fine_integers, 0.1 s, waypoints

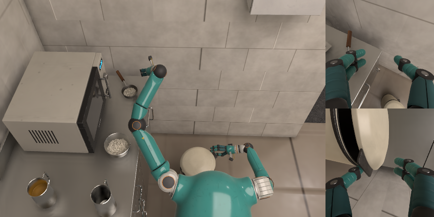R 569 -68 420, 3 94 -33, -7 33 94, 61, tips 0 -40 145, 12 38 146, -12 38 146. L 738 364 1046, 70 32 -64, 42 -91 0, 59, tips 0 39 146, 12 -37 147, -12 -37 147. Camera -552 185 2309, 62 5 -78, 5 -100 -3
56928,-6781,41997,-621,25144,17751,6060,0,-4010,14539,1151,3760,14640,-1152,3760,14640,73804,36425,104557,-26310,-5800,-12280,5945,0,3910,14567,1152,-3745,14688,-1151,-3745,14687

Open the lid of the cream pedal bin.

56271,-5926,45378,-1481,25421,16661,5965,0,-3753,14538,1152,3792,14644,-1151,3792,14644,73795,36418,104559,-26373,-5846,-12230,5967,0,3979,14604,1151,-3779,14691,-1151,-3779,14691
